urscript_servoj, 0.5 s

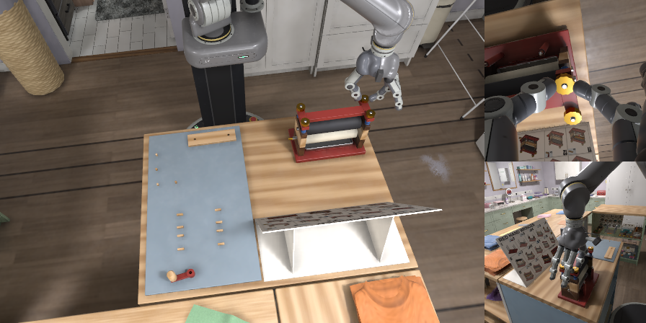R joints -23 33 37 94 -42 71 -28, 425 441 202, 0 0 -100, 26 97 0, 20, tips 0 -23 175, 30 98 176, 0 20 177, -30 96 176. Torso joints 806. Base. Camera 1158 -5 1055, -54 4 -84, 13 99 -4
servoj([-0.4064, 0.5748, 0.6465, 1.6385, -0.7330, 1.2441, -0.4830])
rq_move(221)
set_thumb([0.000, -0.023, 0.175])
set_index([0.030, 0.098, 0.176])
set_middle([0.000, 0.020, 0.177])
set_ring([-0.030, 0.096, 0.176])
set_torso([0.806])
set_base([0.000, 0.000, 0.0000])

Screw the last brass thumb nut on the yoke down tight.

servoj([-0.5527, 0.5315, 0.4421, 1.6358, -0.5933, 1.2106, 0.4593])
rq_move(246)
set_thumb([0.000, -0.006, 0.169])
set_index([0.030, 0.096, 0.175])
set_middle([0.000, -0.003, 0.167])
set_ring([-0.030, 0.094, 0.176])
set_base([0.000, 0.000, 0.0002])
